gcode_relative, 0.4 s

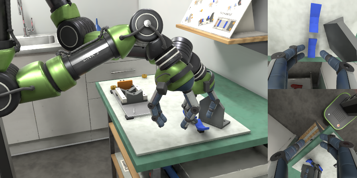R 402 -277 164, 0 0 -100, -76 65 0, 38, tips 0 -28 145, 12 27 147, -12 27 147. L 574 -124 72, 9 0 -100, 100 -1 8, 38, tips 0 28 146, 12 -27 147, -12 -27 147. Base. Camera 149 -814 487, 26 89 -37, 96 -29 -3

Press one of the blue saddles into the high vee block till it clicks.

T1 G91 G1 X0.0 Y0.0 Z0.0 A0.0 B0.0 C0.0 S37.7
T2 G91 G1 X0.6 Y-0.6 Z-29.6 A0.0 B0.0 C0.0 S37.8
